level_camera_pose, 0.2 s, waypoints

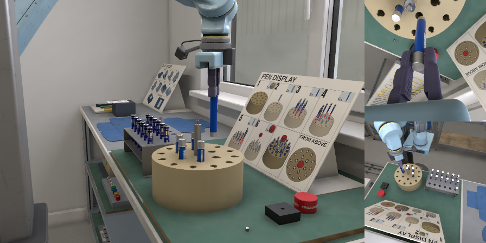R 74 89 787, 0 100 0, 38 -1 93, 15. Camera 350, 0 20 98, 100 0 0
R518522447500600500538499593015

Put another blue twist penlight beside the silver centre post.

R520531444500600500539500592011
